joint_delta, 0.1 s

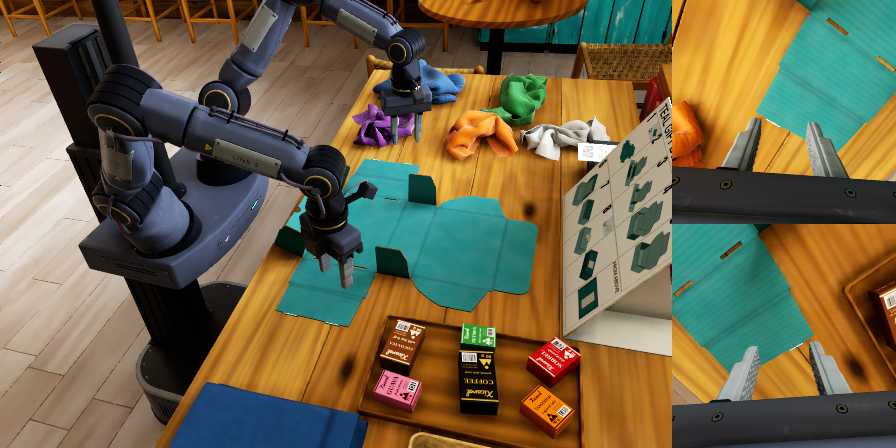R joints 2 32 4 83 -22 67 -51, 525 -238 103, 0 3 -100, 89 -46 -2, 48. L joints 11 33 17 83 -29 69 -48, 524 250 104, 0 -3 -100, -89 -46 1, 43. Torso joints 430. Base. Camera 842 -902 808, -33 71 -63, 93 35 -9

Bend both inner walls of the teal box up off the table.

R531485515519486494395493 L532487515515489499392500 B500500500
